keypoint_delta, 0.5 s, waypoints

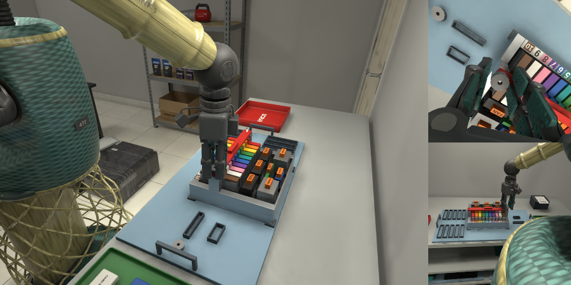R -1 360 500, -1 100 0, 14 0 99, 34. Base. Camera 1372, 0 51 86, 100 1 0

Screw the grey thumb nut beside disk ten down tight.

R500500501531501504468500494 B500500500
